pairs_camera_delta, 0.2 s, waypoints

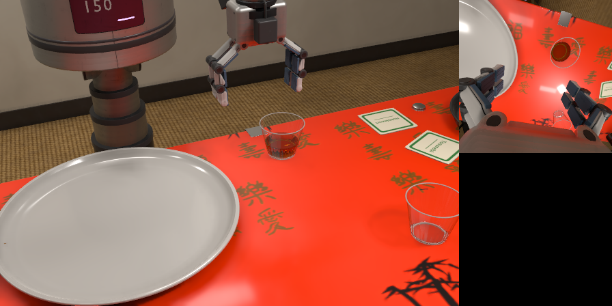R 48 -102 904, 4 85 53, 94 -21 26, 120. Camera 570, -4 -85 -53

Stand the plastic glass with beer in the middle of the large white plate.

position x=+1 y=+0 z=+1
